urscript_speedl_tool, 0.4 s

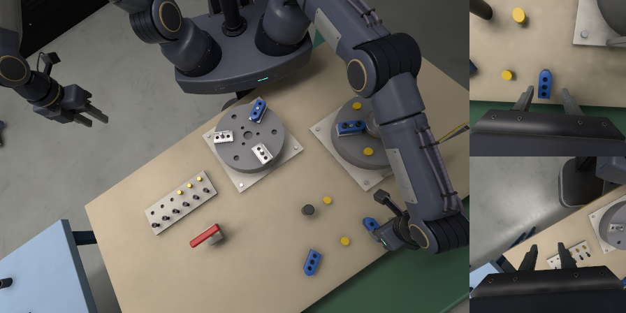R -482 470 274, 1 100 0, 99 -1 14, 41. L 282 701 -10, 0 100 0, 86 0 51, 56. Base. Camera 763, -18 94 29, 98 19 0

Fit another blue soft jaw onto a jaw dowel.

speedl(in_tool([0.000, 0.000, 0.000, 0.00, 0.00, 0.00]), a=5) # right
rq_move(160) # right
speedl(in_tool([-0.005, -0.011, 0.013, -0.02, -0.01, 0.00]), a=5) # left
rq_move(126) # left
set_base([0.000, 0.000, 0.000])
